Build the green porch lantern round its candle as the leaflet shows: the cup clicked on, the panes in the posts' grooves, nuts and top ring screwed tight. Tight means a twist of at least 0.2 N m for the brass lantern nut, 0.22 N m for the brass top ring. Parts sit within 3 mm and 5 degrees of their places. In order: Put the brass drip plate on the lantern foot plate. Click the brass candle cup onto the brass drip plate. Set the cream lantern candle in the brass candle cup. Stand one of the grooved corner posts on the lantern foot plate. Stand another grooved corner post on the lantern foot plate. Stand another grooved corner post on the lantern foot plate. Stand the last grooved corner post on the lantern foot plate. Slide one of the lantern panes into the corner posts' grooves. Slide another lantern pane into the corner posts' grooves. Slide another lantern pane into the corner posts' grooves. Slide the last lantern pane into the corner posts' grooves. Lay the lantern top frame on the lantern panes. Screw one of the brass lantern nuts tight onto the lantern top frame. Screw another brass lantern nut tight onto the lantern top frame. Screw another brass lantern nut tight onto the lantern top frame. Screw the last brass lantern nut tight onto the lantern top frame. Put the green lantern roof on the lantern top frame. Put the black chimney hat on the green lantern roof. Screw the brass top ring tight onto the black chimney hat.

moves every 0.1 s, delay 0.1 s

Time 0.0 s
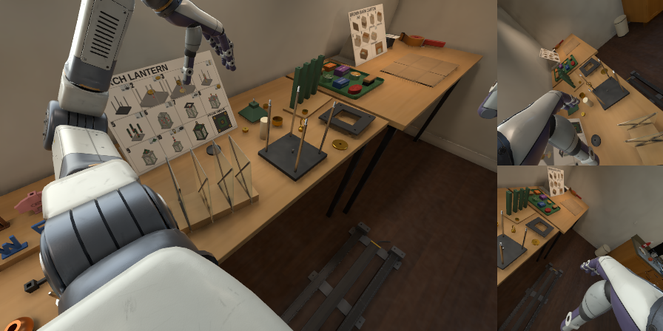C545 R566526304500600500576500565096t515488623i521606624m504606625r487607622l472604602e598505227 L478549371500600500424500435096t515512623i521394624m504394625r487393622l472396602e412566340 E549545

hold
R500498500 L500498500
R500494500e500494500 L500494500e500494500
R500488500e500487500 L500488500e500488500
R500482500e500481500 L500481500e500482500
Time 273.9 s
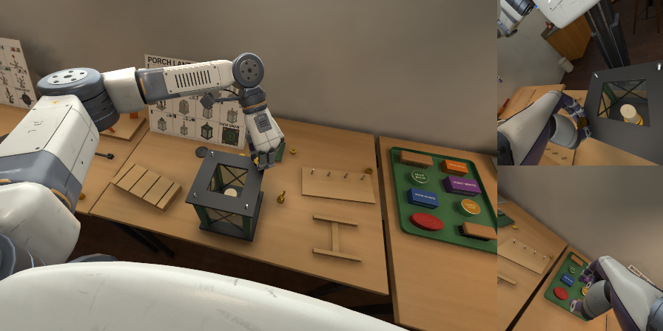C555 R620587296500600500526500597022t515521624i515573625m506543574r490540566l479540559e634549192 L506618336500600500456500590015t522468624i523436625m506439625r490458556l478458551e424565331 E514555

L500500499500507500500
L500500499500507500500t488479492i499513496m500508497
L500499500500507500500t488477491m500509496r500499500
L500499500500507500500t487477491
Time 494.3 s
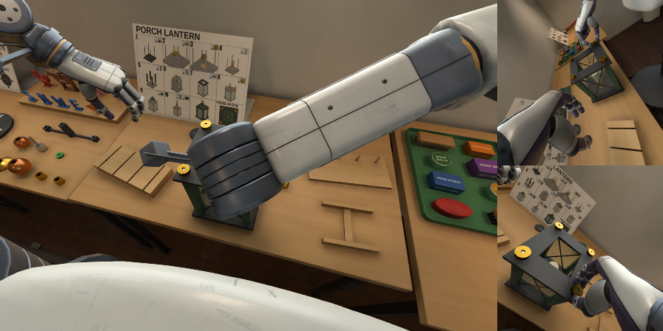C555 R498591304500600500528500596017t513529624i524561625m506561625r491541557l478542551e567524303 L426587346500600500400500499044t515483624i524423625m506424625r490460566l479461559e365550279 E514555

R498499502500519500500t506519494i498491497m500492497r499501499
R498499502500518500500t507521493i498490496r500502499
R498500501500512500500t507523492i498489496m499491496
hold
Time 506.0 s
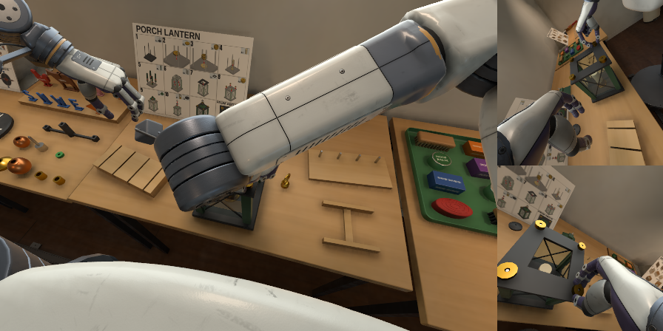C555 R498591304500600500550500586015t512531624i524560624m505563624r490543556l478542551e562523303 L426586346500600500400500499044t515483624i524423625m506424625r490460566l479461559e365550279 E514555

Rt500498500i500503500m500502500
Rt501496500i500505500m500504500
Rt502493500i500509501m500508501r500498502l500499501
Rt504494500i500508501m501505501r500498506l500500503
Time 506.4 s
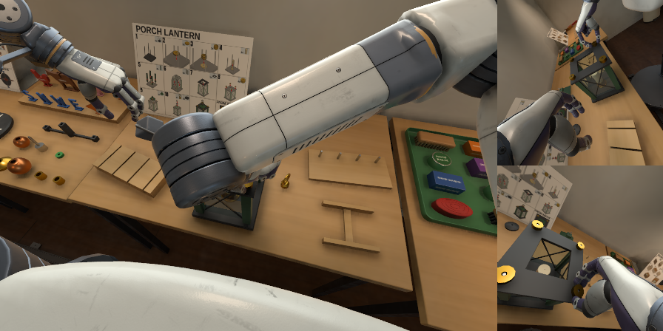C555 R498591304500600500553500585024t511526624i524563624m505566624r490543556l478542551e562523303 L426586346500600500400500499044t515483624i524423625m506424625r490460566l479461559e365550278 E514555

Rt503496500i500506501r500500505l500499503
R500500500500499500500t502500500m501501500r500500503l501497504
R500500500500484500500r500500502l501498505
R501500500500462500500r500500502e533496494
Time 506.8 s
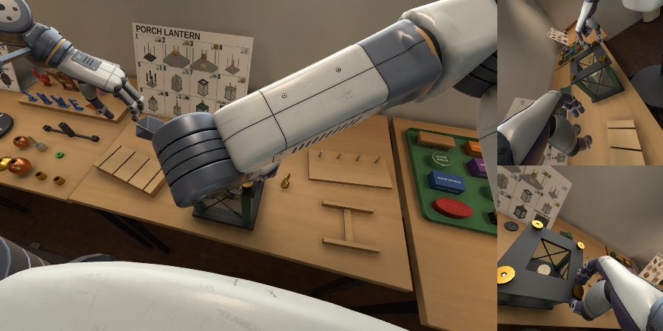C555 R498591304500600500552500585034t515521624i524570625m506571625r490541561l478540555e562523303 L426586346500600500400500499044t515483624i524423625m506424625r490460566l479461559e365550278 E514555

R502500499500446500500r500500502
R502499498500443500500r500500502l500500502
R502499499501458500500r500500502
R501499500501480500500i500501500
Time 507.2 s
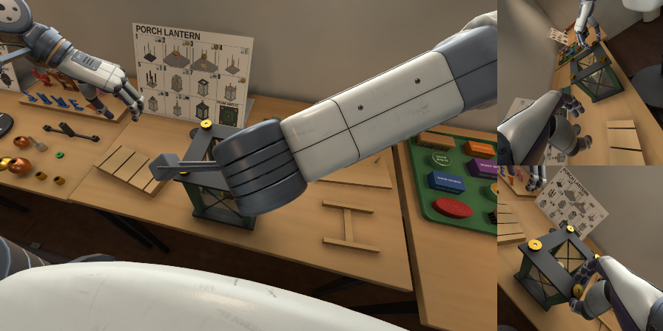C555 R498591304500600500490500600034t515522624i524571625m506571625r490541564l479539559e579524300 L426586346500600500400500499044t515483624i524423625m506424625r490460566l479461559e365550278 E514555

Rr500499501
Rt500501500i500498500m500498500r500499501
R499500500t500511500i500489500m500489500
hold
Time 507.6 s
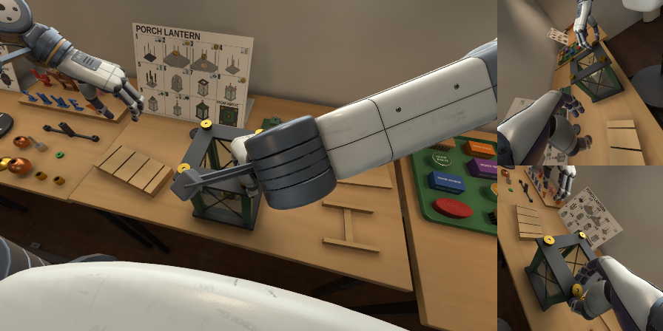C555 R498591304501600501473500596033t515522624i524571625m506571625r490540565l478539560e585525298 L426587346500600500400500499044t515483624i524423625m506424625r490460566l479461559e366550278 E514555

Rt500504499i500498499m500498499
Rt501513496i499497498m500498497r500500498l501501498
Rt503525491i498491496m499492495r500500497
Rt503530488i498487496m499488495l501500497
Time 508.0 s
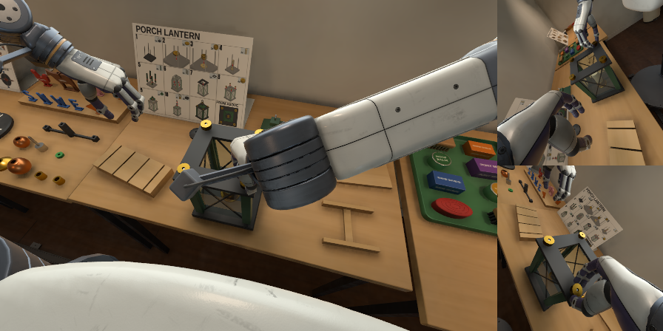C555 R498591304500600500473500596019t515529624i524563624m506563623r490540565l479539559e585525298 L426586346500600500400500499044t515483624i524423625m506424625r490460566l479461559e365550279 E514555

R500500502500506501500i498488496m499490496r500500497l501500497e494495500
R499500502500513501500t504530487i498485495m500489496r500500497
R498499502500518500500m500489496l500500498
R498500502500520500500r500500497l500500498
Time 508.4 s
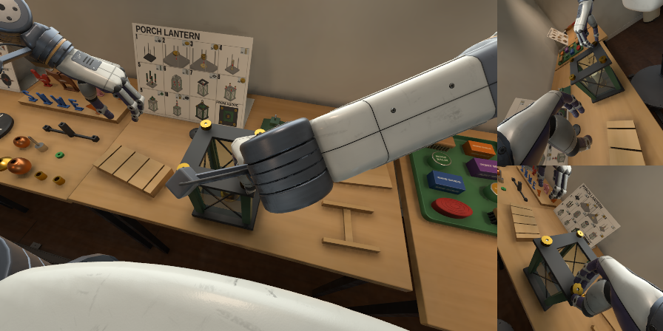C555 R498591304500600500484499599016t513531623i524562624m506561623r490540561l479540556e580523300 L426586346500600500400500499044t515483624i524423625m506424625r490460566l479461559e365550279 E514555

R498500502500520500500m500488495l500500498
R499500502500520500500t509530488i498488496r500501497l500501498
R499500502500520500500t511529489i498489496l500501498
R499500502500520500500t512527489i498490496m499488495r500501498l500501498
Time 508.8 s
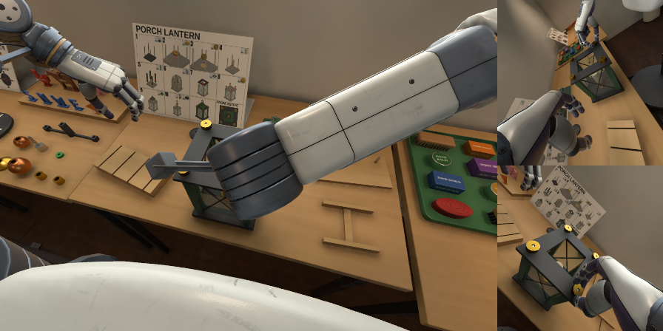C555 R498591304500600500508500600015t509531623i524560624m507562624r490540559l479540553e574523301 L426586346500600500400500499044t515483624i524423625m506424625r490460566l479461559e365550279 E514555

R499500502500520500500t514526490i498492497m498489495r500501499
R499500502500520500500t516525491r500501499l500501499
R499500502500517500500i498493498r500502499
R499499502500512500500t518525492m499489496e489497500
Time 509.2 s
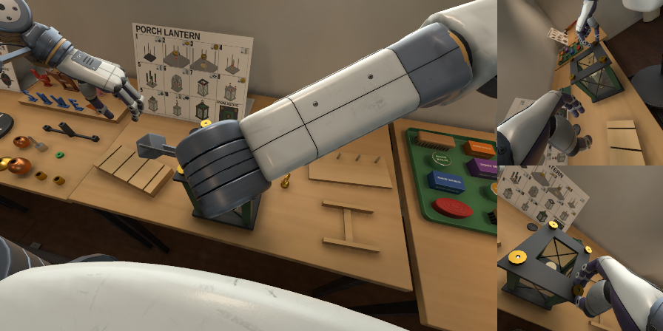C555 R498591304500600500534500594015t507531623i524559624m506563624r490541557l478541551e566523303 L426586346500600500400500499044t515483624i524423625m506424625r490460566l479461559e365550279 E514555

R500500501500495500500t518525491
R499500501500492500500t519525491
hold
Ri497490496
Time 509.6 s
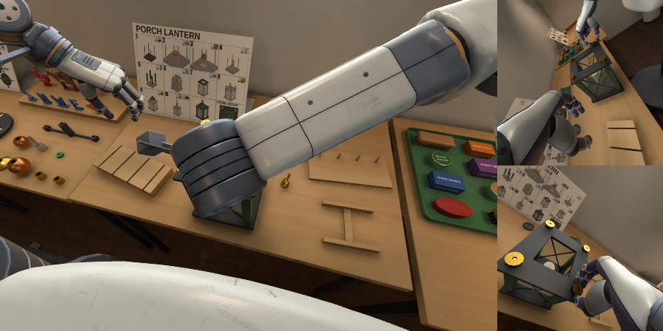C555 R498591304500600500535500594015t510531623i525561625m505562624r490543556l478542551e566522302 L426586346500600500400500499044t515483624i524423625m506424625r490460566l479461559e365550279 E514555

hold
R499500501500500500500
Rt506523491
hold
